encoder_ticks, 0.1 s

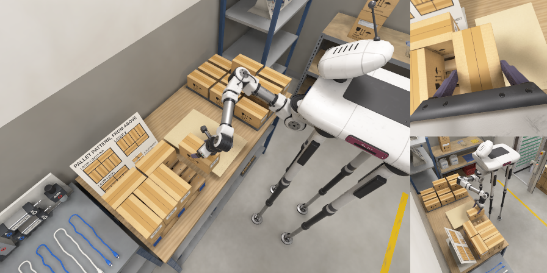R joints -10 115 -89 110 -97 100 118, 544 418 1104, 58 -2 -82, -2 -100 1, 95. Torso joints 686. Base. Camera 165 874 2081, 34 -45 -83, -79 -61 0
1938,3357,1035,3296,948,3189,3391,95,686,0,0,2048

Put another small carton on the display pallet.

1841,3342,991,3188,925,3183,3368,90,686,0,0,2048
